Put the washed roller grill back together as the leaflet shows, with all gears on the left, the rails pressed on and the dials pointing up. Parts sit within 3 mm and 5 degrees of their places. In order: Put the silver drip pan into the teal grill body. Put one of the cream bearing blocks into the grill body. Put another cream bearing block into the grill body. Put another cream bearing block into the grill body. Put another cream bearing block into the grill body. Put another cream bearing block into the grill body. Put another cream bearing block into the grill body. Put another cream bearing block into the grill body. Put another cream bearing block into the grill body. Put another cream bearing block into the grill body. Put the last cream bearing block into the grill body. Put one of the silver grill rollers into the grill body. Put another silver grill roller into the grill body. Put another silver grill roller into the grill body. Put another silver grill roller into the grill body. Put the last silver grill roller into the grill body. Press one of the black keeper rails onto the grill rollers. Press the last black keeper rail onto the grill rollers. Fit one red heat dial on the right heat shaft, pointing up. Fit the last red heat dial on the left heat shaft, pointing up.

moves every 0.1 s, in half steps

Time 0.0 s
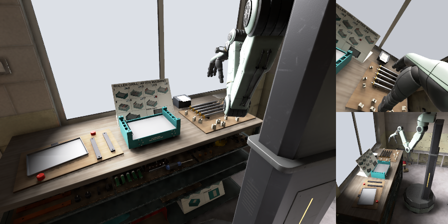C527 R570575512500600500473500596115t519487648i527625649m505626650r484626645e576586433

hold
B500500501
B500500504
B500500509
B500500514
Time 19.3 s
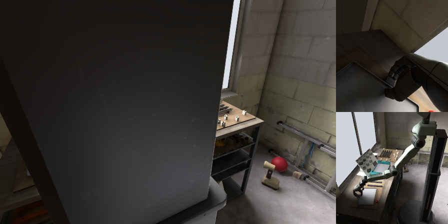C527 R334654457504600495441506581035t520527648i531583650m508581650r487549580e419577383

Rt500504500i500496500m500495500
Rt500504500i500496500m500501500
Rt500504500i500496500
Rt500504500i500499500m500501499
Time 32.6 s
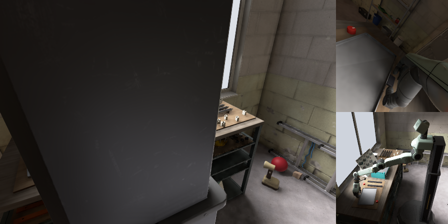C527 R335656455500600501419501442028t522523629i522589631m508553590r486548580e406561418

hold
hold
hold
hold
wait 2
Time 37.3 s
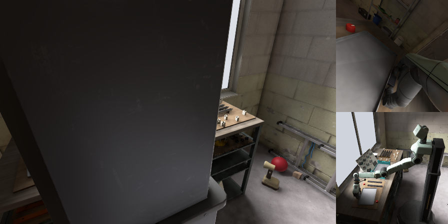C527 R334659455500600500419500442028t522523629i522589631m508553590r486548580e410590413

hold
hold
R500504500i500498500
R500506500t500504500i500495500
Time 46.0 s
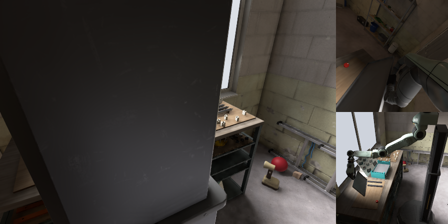C527 R334583455500600501419500442017t523531629i527580631m508554576r486552568e410521412

R501456498e500460500
R500466500e499458502
R500482500e499472502
hold
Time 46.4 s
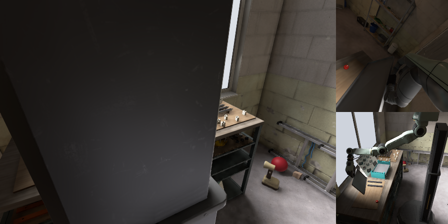C527 R334578455500600500419500442017t523531629i527580631m508554576r486552568e410514412

hold
Rt503520492i500479488
hold
hold
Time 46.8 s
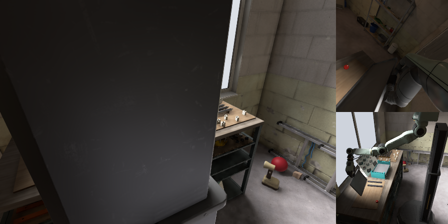C527 R334578455500600500419500442017t524531630i523580631m508554576r486552568e410514412

R507496498500504500500
R514498496500508500500
R522500493498514499500
R529498491498520499500
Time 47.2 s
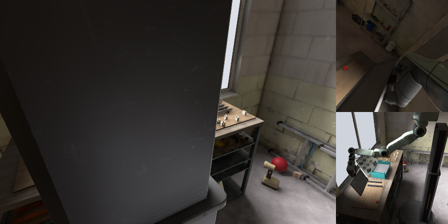C527 R337578454500600501414501449017t524531630i523580631m508554576r486552568e414522409

R533498489500522500500
R533498486500524500500
R532498485498524499500
R532498488498522499500
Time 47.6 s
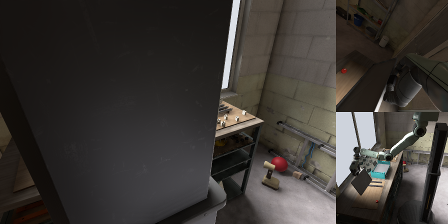C527 R344577452500600501406501466017t524531630i523580631m508554576r486552568e422536402

R532498491498522499500
R532498494498522499500
R531500492498522499500
R529502491497522500500
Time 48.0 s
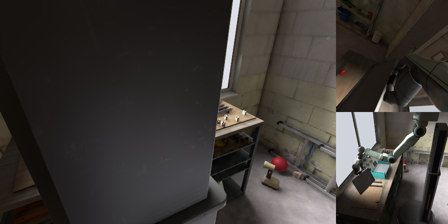C527 R351578450501600500402501483017t524531630i523580631m508554576r486552568e428544396

R530502489500522500500
R533500489500522500500
R535500488498522499500
R533500489498522499500
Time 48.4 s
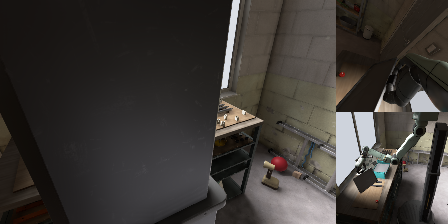C527 R359578448501600500400501500017t524531630i523580631m508554576r486552568e434551389

R532500491500522500500
R532500491500522500500
R530498489498522499500
R529496488498522499500
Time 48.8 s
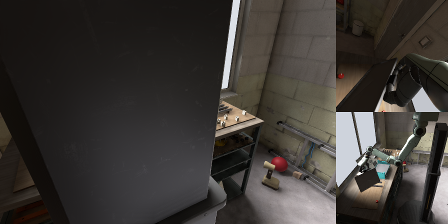C527 R365578447500600500402500518017t524531630i523580631m508554576r486552568e440556383

R530496487498522499500
R532496488498522499500
R532498488500522500500
R532500491500522500500
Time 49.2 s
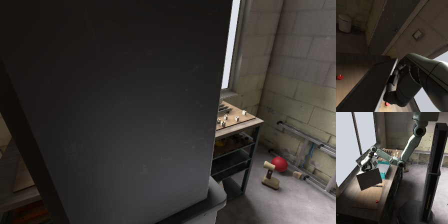C527 R373578444500600500406500535017t524531630i523580631m508554576r486552568e445560376

R532498491498522499500t500521491
R532496491498522499500
R532498491500522500500
R532500491500522500500
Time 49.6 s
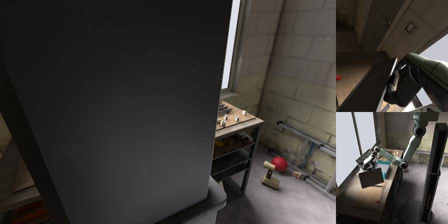C527 R380578442501600500414500551017t523531630i523580631m508554576r486552568e449563370

R532500491500522500500
R533500492500522500500
R535500493498522499500
R535500493498522499500
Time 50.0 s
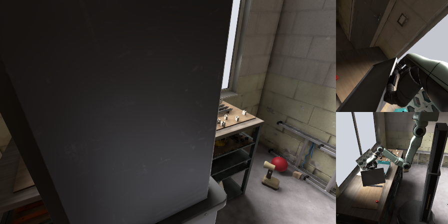C527 R388578441501600500424501565017t523531629i523580631m508554576r486552568e453565364

R535498493500522500500
R536500492500522500500
R538500493498522499500
R539500495498522499500
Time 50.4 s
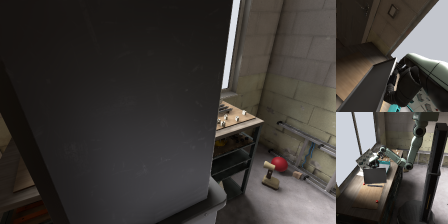C527 R396578440501600500437501577017t523531629i523580631m508554576r486552568e457566359

R539500495500524500500
R538500496500524500500
R538500496500522500500
R538500496498522499500
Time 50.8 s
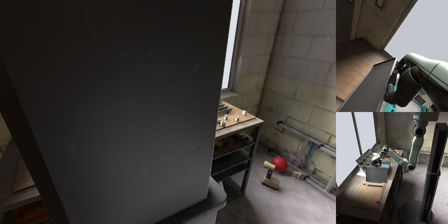C527 R405578439500600500452500588017t523531629i523580631m508554576r486552568e461567353

R536500495498522499500
R536500495500522500500
R536500495501522498500
R536500495501522498500
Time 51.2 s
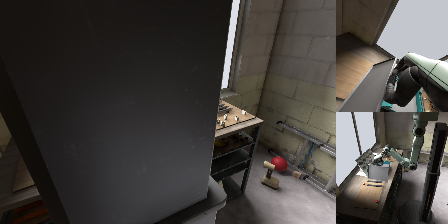C527 R414579438501600500468500595017t523531629i523580631m508554576r486552568e463568349

R536498495500522500500
R538498496498522499500
R537498498498522499500
R538498496500522500500
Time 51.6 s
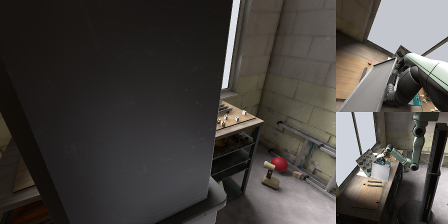C527 R422579438501600499485501599017t523531629i523580631m508554576r486552568e465568345

R538500496500524500500
R538502496500524500500
R540500497500522500500
R540498497500522500500
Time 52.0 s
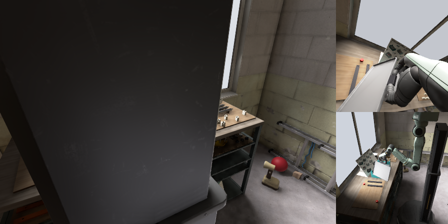C527 R431579437500600499503501600017t523531629i523580631m508554576r486552568e467568342

R538500496500522500500
R538500496498522499500
R540498497500522497500
R540498497501522498500
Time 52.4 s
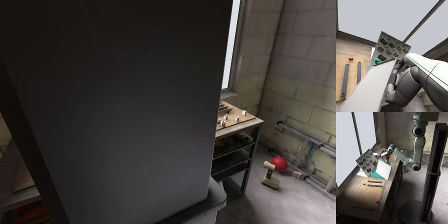C527 R440579437501600499520501598017t523531629i523580631m508554576r486552568e468568340

R538500496500524500500
R538500496500524500500
R537500498500522500500
R535500499500522500500
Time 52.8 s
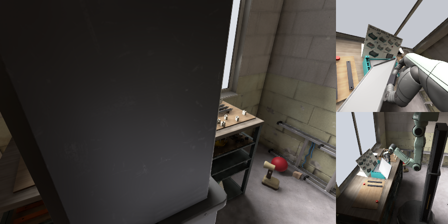C527 R449579436500600499537501593017t523531629i523580631m508554576r486552568e468568338

R534500498500522500500
R535498496500522500500
R535498496500522500500
R537500498500522497500
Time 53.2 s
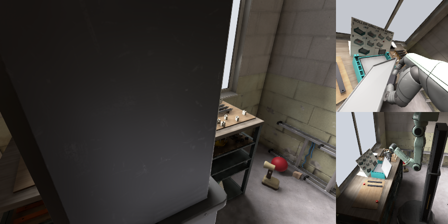C527 R457579435500600499553501585017t523531629i523580631m508554576r486552568e468568338

R537502498500522497500
R538502499500524500500t500520491
R544502498500524500500
R547504498501522498500
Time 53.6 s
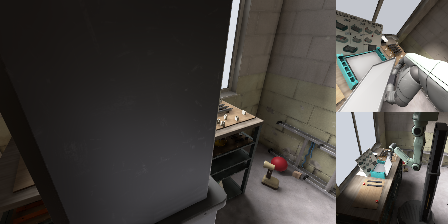C527 R467580435500600499567501574017t522531629i523580631m508554576r486552568e468568339

R547506498501522498500
R548508497501522498500
R545510500501522498500
R544510501501522498500
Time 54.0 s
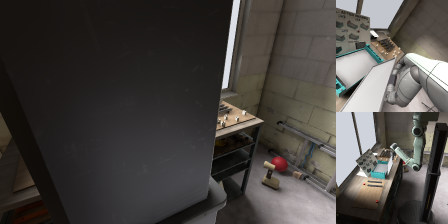C527 R478583435500600500579500561017t522531629i523580631m508554576r486552568e468568338

R544510501501524498500
R546510503501524498500
R546510503500522497500
R544512504500522497500
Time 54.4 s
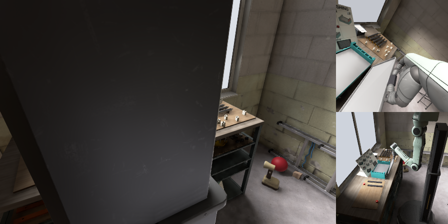C527 R488586435501600499589499546017t522531629i523580631m508554576r486552568e467568340

R540518503503520497500
R533524502503518497500
R520534499501512498500
R510542498
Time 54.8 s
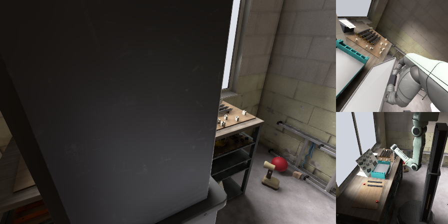C527 R495593436502600500593498536017t522531629i523580631m508554576r486552568e467568341

R504532498
hold
R498500499
hold
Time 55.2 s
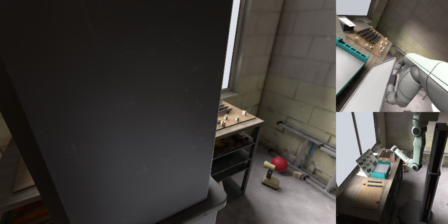C527 R495596436503600500593498536017t522531629i523580631m508554576r486552568e467568339

R500498500502500501500
hold
R500502500
R500514500
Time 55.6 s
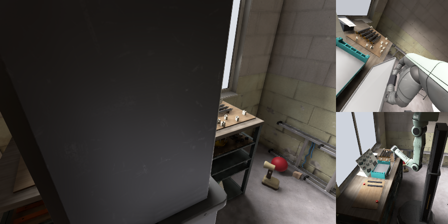C527 R495596436502600501593498536017t522531629i523580631m508554576r486552568e467568338

R498518499
R500510497
R500502500
hold
hold
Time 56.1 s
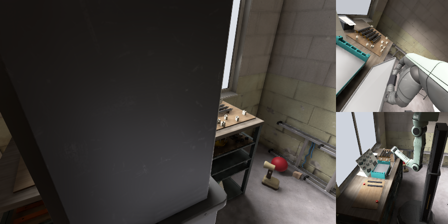C527 R495599436502600500593498536017t522531629i523580631m508554576r486552568e467568337

R500498506
R498498511
R494498519
R493500523502498501500
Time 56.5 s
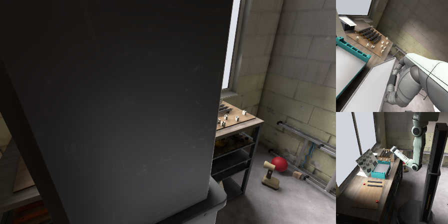C527 R494599438502600501593498536017t521531629i523580631m508554576r486552568e467568340

R495500524
R495498524
R493498520
R493498517500498500500
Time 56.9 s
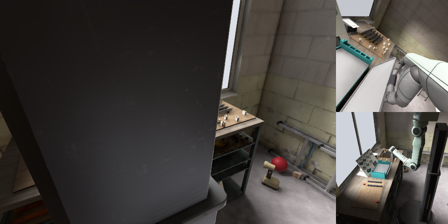C527 R493599443502600501593498537017t522531629i523580631m508554576r486552568e467568345

R493496517
R493498517
R494498516
R494498513
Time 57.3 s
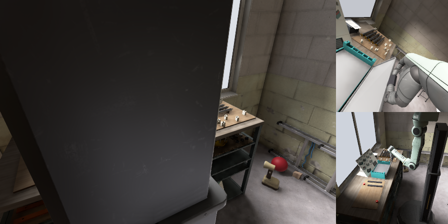C527 R491599447502600500593498537017t521531629i523580631m508554576r486552568e467568349

R494498513
R494498513
R492498515
R492500515502500501500
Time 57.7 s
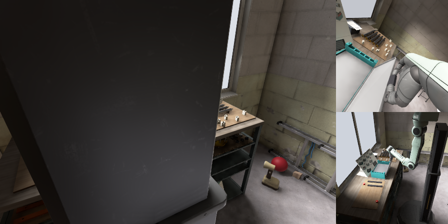C527 R490599450502600500593498537017t522531629i523580631m508554576r486552568e466568352

R495500512
R496498507
R496498505
R499498502
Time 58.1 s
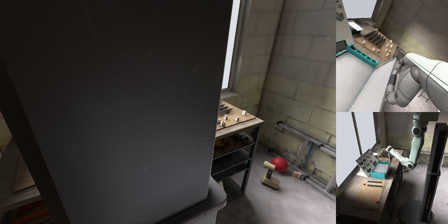C527 R489599452501600500593498537017t522531629i523580631m508554576r486552568e466568353

hold
hold
hold
hold
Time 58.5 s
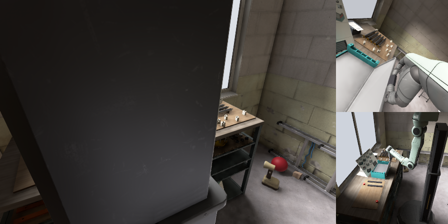C527 R489599452501600501593498537017t521531629i523580631m508554576r486552568e466568353

hold
hold
R498498499
hold
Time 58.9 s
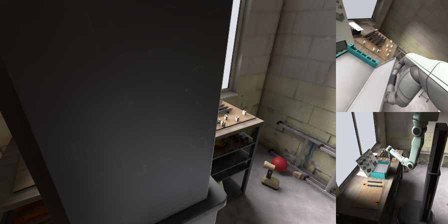C527 R489599452501600501593499537017t521531629i523580631m508554576r486552568e466568353

hold
hold
R500496500
R498494499
R496494499
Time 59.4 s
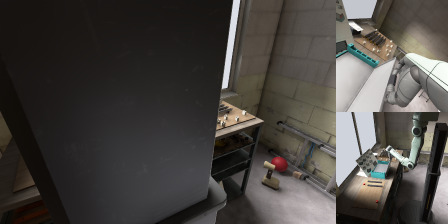C527 R488598452501600501593498537017t521531629i523580631m508554576r486552568e466568353

R495494503501502498500
R495496506
R495498506
R498500506t503520492i505478488
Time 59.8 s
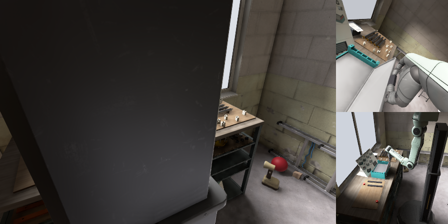C527 R487598453502600501593498536017t521531629i523580631m508554576r486552568e466568354

R499498504
hold
hold
hold
R500500500
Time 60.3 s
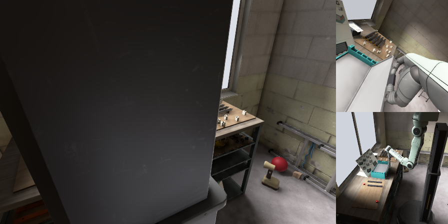C527 R487598454502600501593497536017t523531630i529579631m508554576r486552568e466567355

R500502500499500502500
R500502500499502502500
R501504498
R503504497
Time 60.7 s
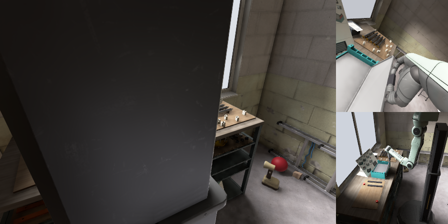C527 R487599454502600501593498535017t522531630i529579631m508554576r486552568e466567355

R504506493500502500500
R503506487t503520491
R505506486
R506508484
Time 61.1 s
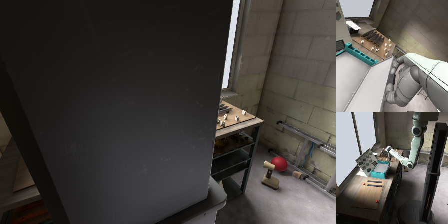C527 R489600452502600501594498534017t523531629i529580631m508554576r486552568e466568353

R505508486
R505508486
R505508486t503520492i498478487
R506508487
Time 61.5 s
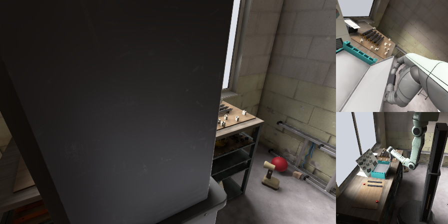C527 R490601448502600501594498535017t523531629i527580631m508554576r486552568e466568349

R506508487
R509508487i504479488
R512506486
R509508487
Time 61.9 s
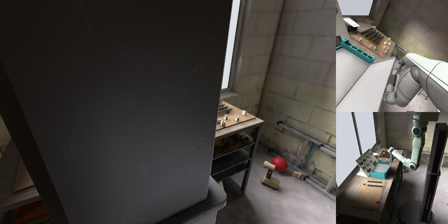C527 R492603445502600501594498535017t523531629i523580630m508554576r486552568e467568346

R505510488
R505508488
R506508490
R508508488
